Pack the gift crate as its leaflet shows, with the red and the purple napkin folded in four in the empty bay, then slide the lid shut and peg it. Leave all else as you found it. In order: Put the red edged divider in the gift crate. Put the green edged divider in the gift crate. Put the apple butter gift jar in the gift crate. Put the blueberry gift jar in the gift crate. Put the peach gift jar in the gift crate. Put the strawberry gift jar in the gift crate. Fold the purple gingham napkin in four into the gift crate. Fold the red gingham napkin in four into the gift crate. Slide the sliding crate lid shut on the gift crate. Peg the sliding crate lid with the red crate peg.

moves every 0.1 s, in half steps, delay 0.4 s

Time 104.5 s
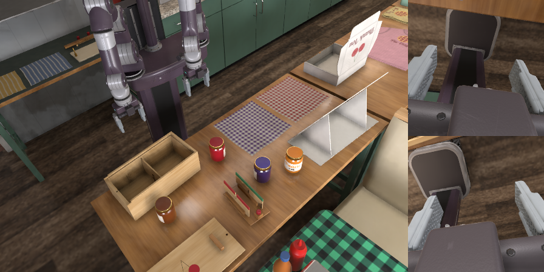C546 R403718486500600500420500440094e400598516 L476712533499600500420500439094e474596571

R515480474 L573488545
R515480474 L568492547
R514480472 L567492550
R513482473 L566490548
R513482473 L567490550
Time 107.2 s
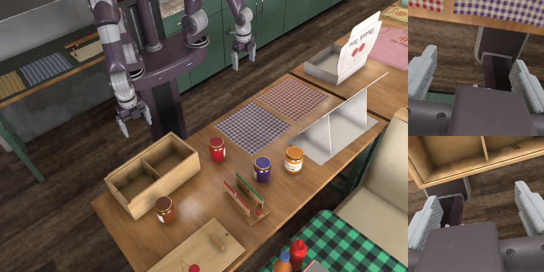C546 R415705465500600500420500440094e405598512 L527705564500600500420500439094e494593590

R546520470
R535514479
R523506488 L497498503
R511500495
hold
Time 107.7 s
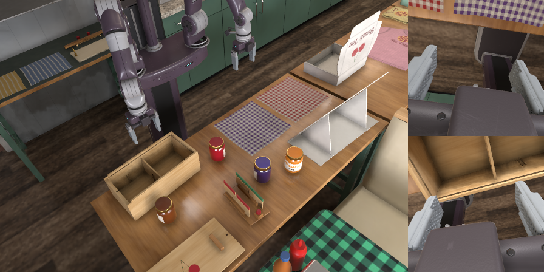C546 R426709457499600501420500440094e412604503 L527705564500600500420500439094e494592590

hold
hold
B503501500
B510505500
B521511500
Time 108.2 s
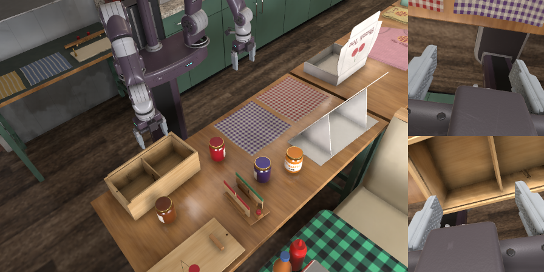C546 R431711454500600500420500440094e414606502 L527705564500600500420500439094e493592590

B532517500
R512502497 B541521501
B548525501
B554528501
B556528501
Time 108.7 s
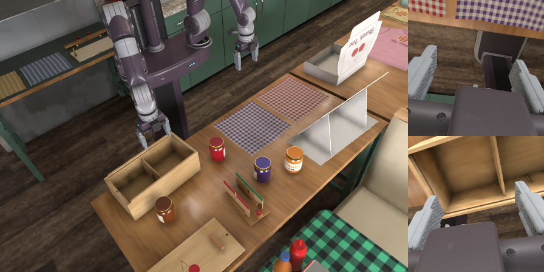C546 R438711450501600500420500440094e422606498 L535704560501600500420500439094e502592585

B555528501
B554527500
B548524500
B540521501
B532517501
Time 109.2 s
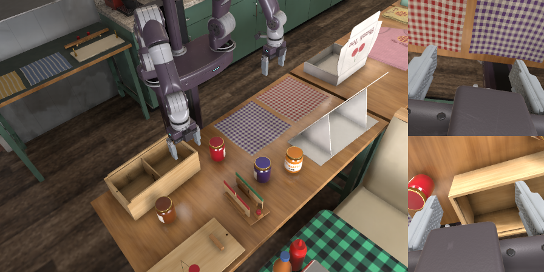C546 R470711436500600500421500439094e452606483 L566705546500600500421500439094e532592572

B522511500
B510505500
hold
hold
hold
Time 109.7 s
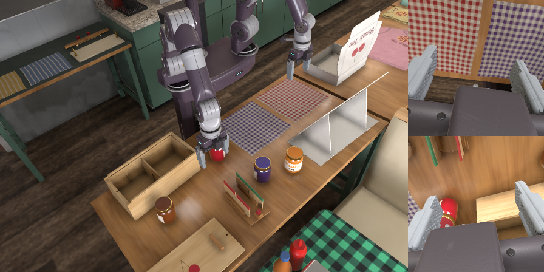C546 R491711426500600500421500439094e473606474 L587705536500600500421500439094e552592562

hold
hold
hold
hold
hold
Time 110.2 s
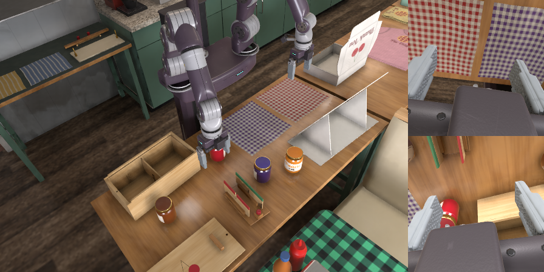C546 R490711426500600500421500439094e473606473 L586705536500600500421500439094e553592562

hold
R507508497500500500495
R520520491500502500483
R531534485500504500500
R538544482500504500488
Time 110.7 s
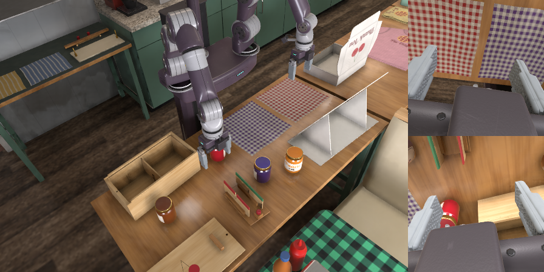C546 R491711426500600500421500439094e473606473 L587705536500600500421500439094e553592562

R536550483500504500500
R533552486497504499489
R529554486497504499500
R522556486497504499493
R518556486
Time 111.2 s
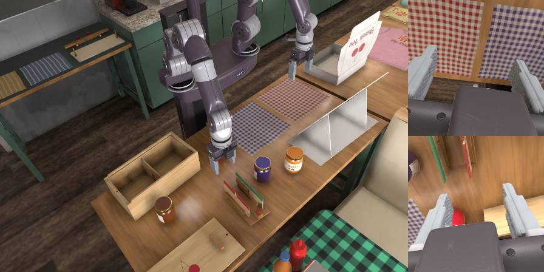C546 R499721421499600501419500442065e480615466 L587705536500600500421500439094e553592562

R518556486499502498494
R515558489
R513556495
R507540497
R501526497
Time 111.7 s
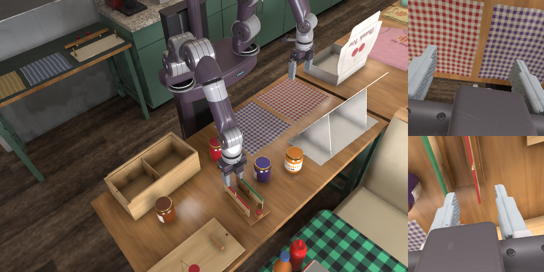C546 R506737417500600500417500444041e486628459 L587705536500600500421500439094e553592562

R498512501
R499502503498500501503
hold
R499498503500500500495
hold
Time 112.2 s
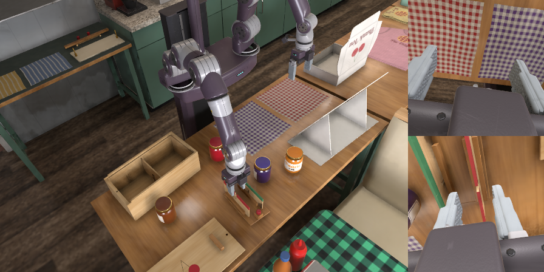C546 R507747416500600500417500444041e488636456 L587705536500600500421500439094e553592562

R498498501
hold
hold
hold
R498504501500500500503
R498512501499500498496
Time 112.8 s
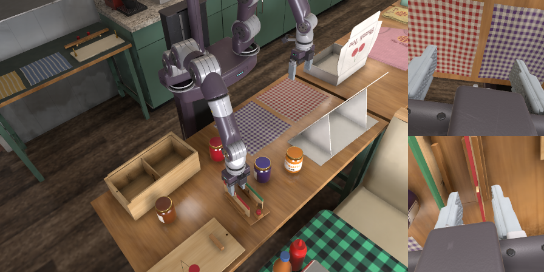C546 R507747416499600500417500444039e488636456 L587705536500600500421500439094e553592562

R497518503
R495524504500498500497
R495526504
R497526503500500500497
R498524501
R498522501
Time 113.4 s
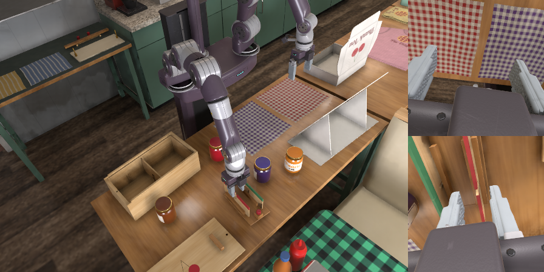C546 R507751416500600500417500444032e488639455 L587705536500600500421500439094e553592562

R498516501
R496512502
hold
hold
hold
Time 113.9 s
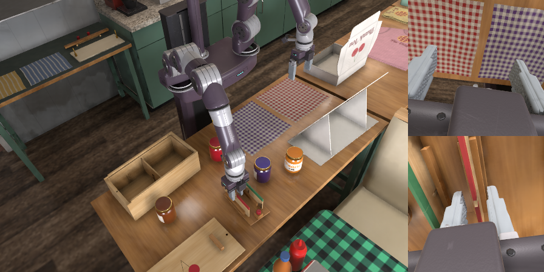C546 R506758416500600500417500444029e489645453 L587705536500600500421500439094e553592562

R501498502499500498485
R503498501499500498471
R503498501
R501498502
hold
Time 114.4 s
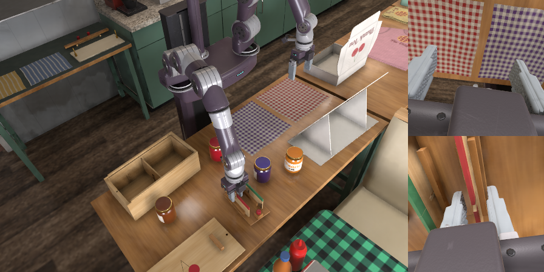C546 R506759416500600500417500444029e489645453 L587705536500600500421500439094e553592562

hold
hold
R499486503
R499470503
R497450503
R498436505
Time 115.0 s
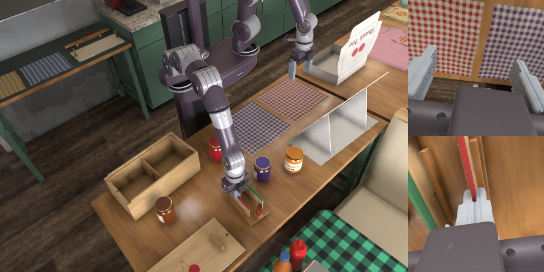C546 R507759416501600500417501444003e489645453 L587705536500600500421500439094e553592562

R496428506
R495426504
R493434505501502502500
R490444506501506502500
R482456510500516500500
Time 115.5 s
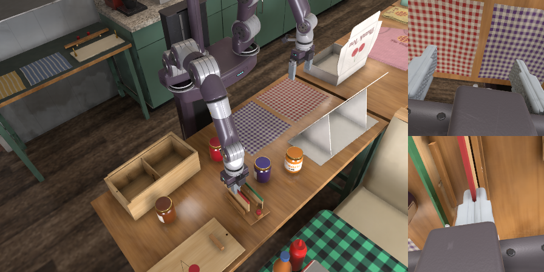C546 R506746417501600499417500444003e487634457 L587705536500600500421500439094e553592562

R472466512500524500500
R463470515502528499500
R455472517502528499500
R447472518501528502500
R439474519501528502500
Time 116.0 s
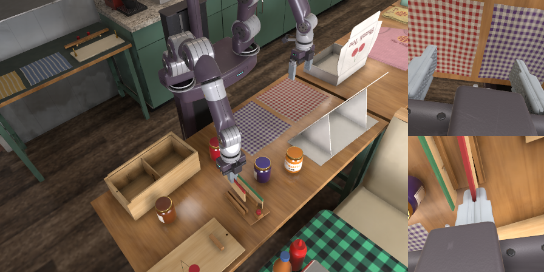C546 R502732419500600499412500453003e483623462 L587705536500600500421500439094e553592562

R435478521500528500500
R431482521500528500500
R429486523501528502500
R430488525501528502500
R432490524501528502500
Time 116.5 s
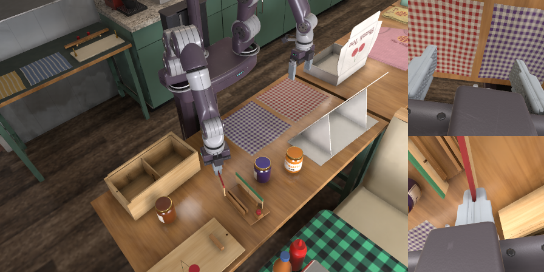C546 R489725423501600499403501476003e476615465 L587705536500600500421500439094e553592562

R435496521501528502500
R438500517501526502500
R440500517500526500500
R441498518500526500500
R437500520501526502500
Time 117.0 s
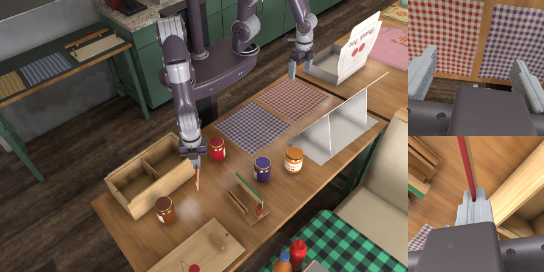C546 R469722429501600499400501506003e463608470 L587705536500600500421500439094e553592562

R438500522501528502500
R438498524501526502500
R437498525501526502500
R436496523500526500500
R433498522500526500500
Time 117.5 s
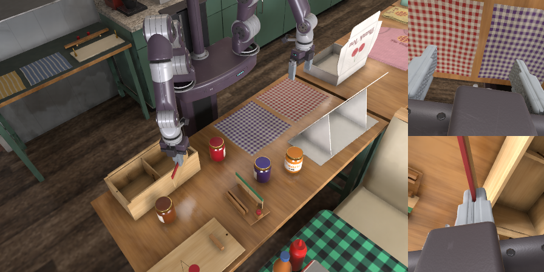C546 R452723434501600499405501532003e454607472 L587705536500600500421500439094e553592562

R433500522501526502500
R433500522501528502500
R433500522501528502500
R435500521501526502500
R439498521501522502500
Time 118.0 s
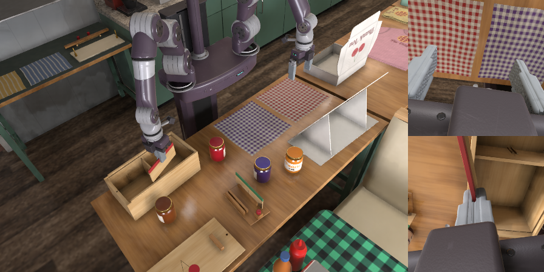C546 R434723440501600499416501554003e443606475 L587705536500600500421500439094e553592562

R454498515501516502500
R470498511501510502500
R485498506500506500500
hold
hold
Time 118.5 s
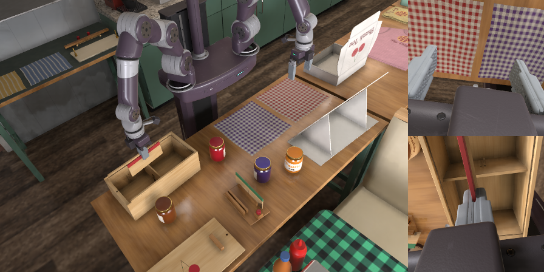C546 R418723445501600500430501572003e434606478 L587705536500600500421500439094e553592562

hold
hold
R500498500
R502498499
hold
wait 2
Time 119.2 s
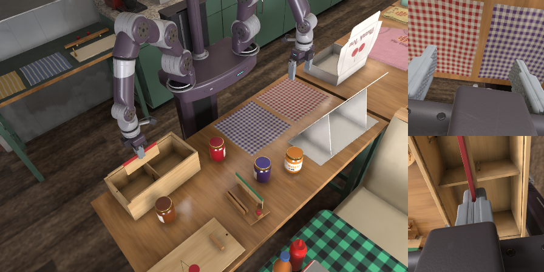C546 R416723445501600500432501573003e433607478 L587705536500600500421500439094e553592562

R494498496
R485500489
R478506483501500502500
R475512478
R477518477
R479518481
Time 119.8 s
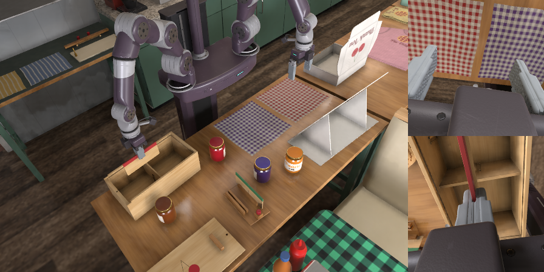C546 R415723444501600500432501573003e433607478 L587705536500600500421500439094e553592562

R481518486
R485518491
R491522493
R493526494
R497520497
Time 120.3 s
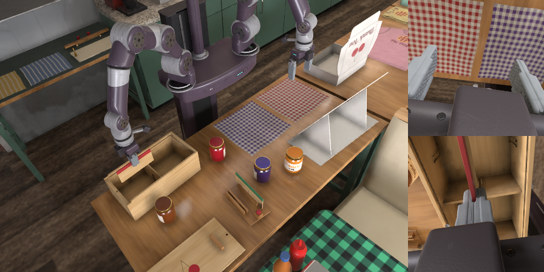C546 R409727438500600500432500573003e428613472 L587705536500600500421500439094e553592562

R500514500
hold
hold
hold
R501498502
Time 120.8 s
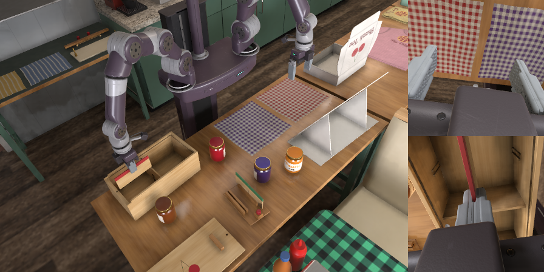C546 R406734436500600500432500573003e426618469 L587705536500600500421500439094e553592562

hold
R498498501
R495498498
R495498498
R497500499
hold
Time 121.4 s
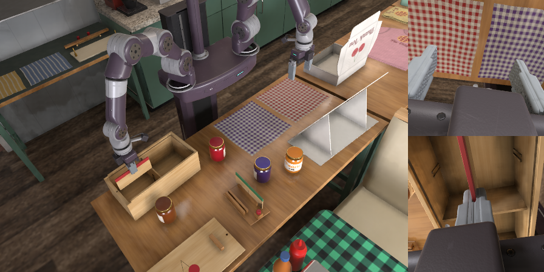C546 R406734436500600500432500573003e426618469 L587705536500600500421500439094e553592562

R500498500
R501500502
R499502503
R499506503
R501506502
R503506501
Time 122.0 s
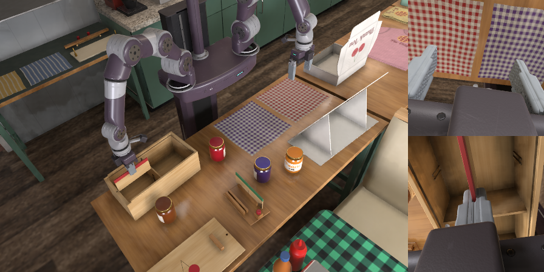C546 R405735435500600500432500573003e425619468 L587705536500600500421500439094e553592562

R501506502
R502504504
hold
R501496502
hold
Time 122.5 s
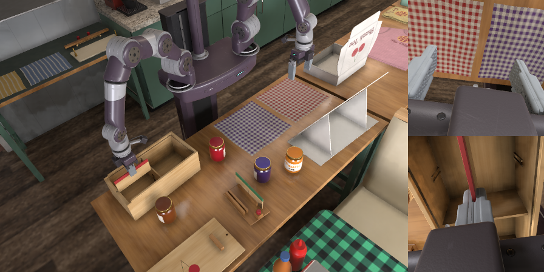C546 R405737435500600500432500573003e425621467 L587705536500600500421500439094e553592562

hold
hold
R501504502
R501510502
R501516502
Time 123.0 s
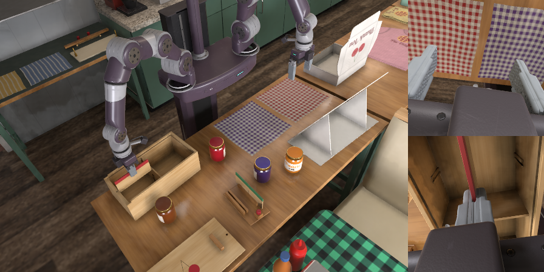C546 R405737435500600500432500573003e425621467 L587705536500600500421500439094e553592562

R499520503
R499520503
R499516503
R501510502
R501504502
R501502502
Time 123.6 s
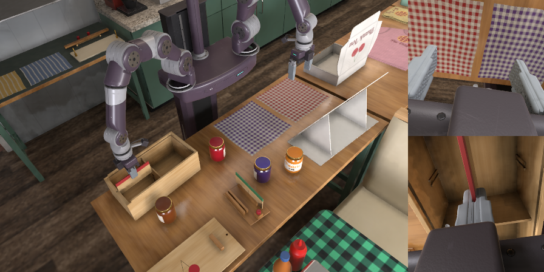C546 R405742435500600500432500573003e423625466 L587705536500600500421500439094e553592562

hold
hold
hold
hold
R502500504
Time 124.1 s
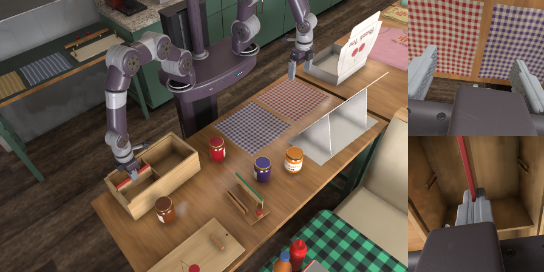C546 R405744435500600500432500573003e423626465 L587705536500600500421500439094e553592562

R502504504
R501508502
R501508502
R501508502
R501506502
R501502502
hold
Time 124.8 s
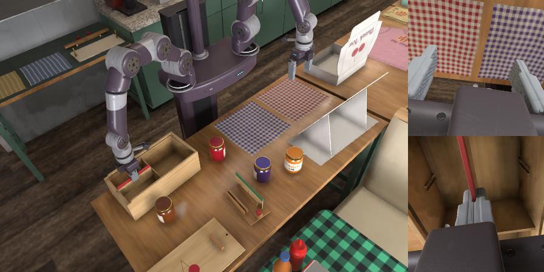C546 R405746435500600500432500573003e423628464 L587705536500600500421500439094e553592562

hold
R501502502
R503506501
R501510502
R502514504
R502518504
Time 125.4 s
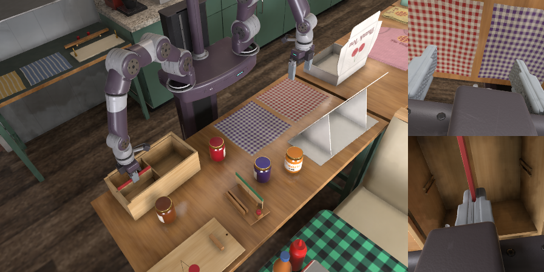C546 R405748435500600500432500573003e422629464 L587705536500600500421500439094e553592562

R499516503
R498516501
R499516503
R501516502
R502516504
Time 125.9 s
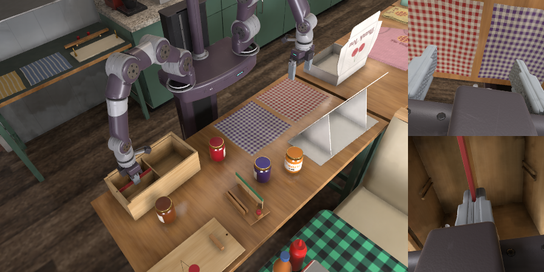C546 R405752435500600500432500573003e421632462 L587705536500600500421500439094e553592562

R501516502
R501512502
R501510502
R501506502
hold
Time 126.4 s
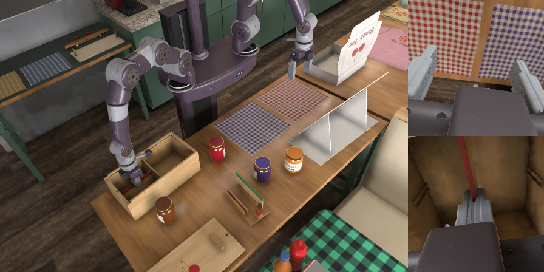C546 R405757435500600500432500573003e420637461 L587705536500600500421500439094e553592562

R501498502
hold
hold
R501500502
R501502502
R501504502
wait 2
R499504503500500500525
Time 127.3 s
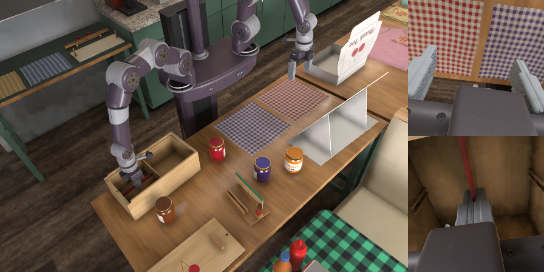C546 R405759435500600500432500573003e420638460 L587705536500600500421500439094e553592562

R500502504500500500530
R501500502
R503492501
R503480501
R503466503500500500504
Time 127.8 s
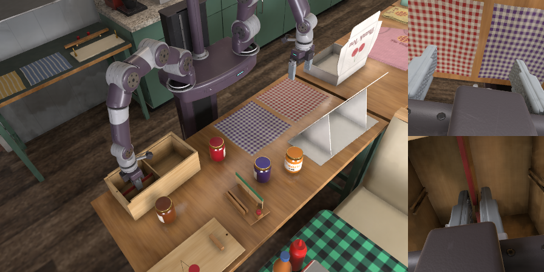C546 R405760435500600500432500573033e420639460 L587705536500600500421500439094e553593562

R502446504
R502432504
R504432505
R508436503
R519436505
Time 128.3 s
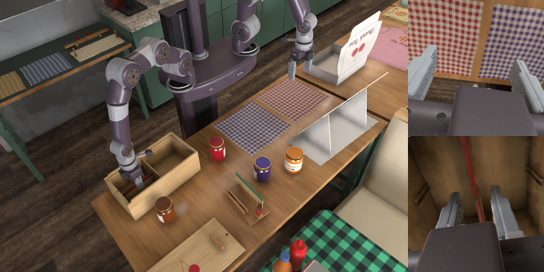C546 R405753435500600500432500573037e421633462 L587705536500600500421500439094e553592562

R529438507500500500505
R540444512
R547452513
R540466512
R528480510
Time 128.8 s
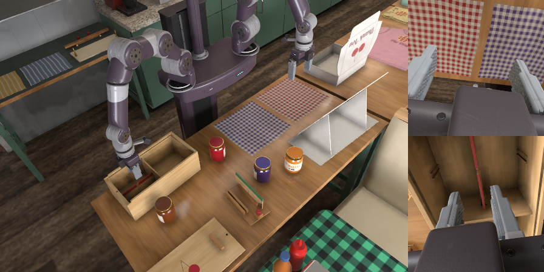C546 R409735436499600499432500573042e427618469 L587705536500600500421500439094e553592562

R514492507
R503498503502500499503
hold
R501498502500500500494
hold
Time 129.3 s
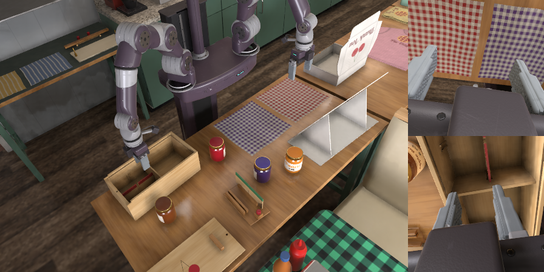C546 R418727439499600500432500573042e434611473 L587705536500600500421500439094e553592562

hold
hold
R515498500500494500500
R535498501500486500500
R560498499500478500500
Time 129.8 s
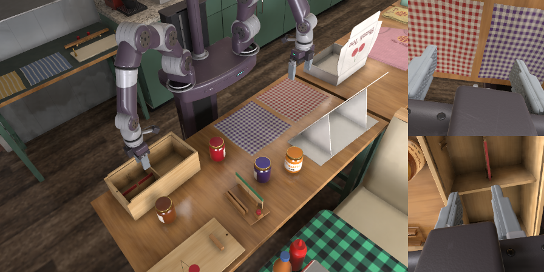C546 R418727438499600500432499573039e434611472 L587705536500600500421500439094e553592562

R580500499499472498500
R588502498499470498500
R587502496500468500500
R585500495499468498500
R582496494499468498500
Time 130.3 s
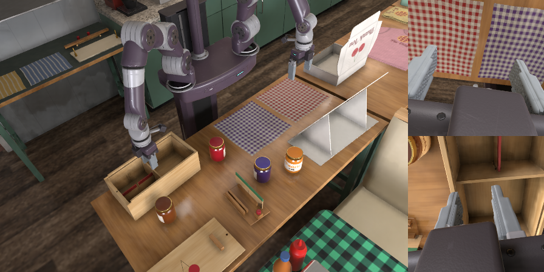C546 R430728438499600500422499562039e441610472 L587705536500600500421500439094e553592562

R580498495499468498500
R580502495499470498500
R579504493499468498500
R576504490501468497500
R576504490501468497500
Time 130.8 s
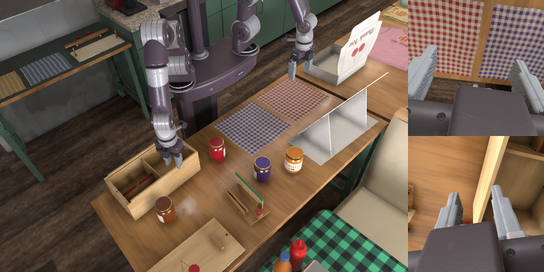C546 R453728436499600500407499536039e455610470 L587705536500600500421500439094e553592562

R575504492499468498500
R575506492499468498500
R572508491499470498500
R569508493501470497500
R568508491501468497500
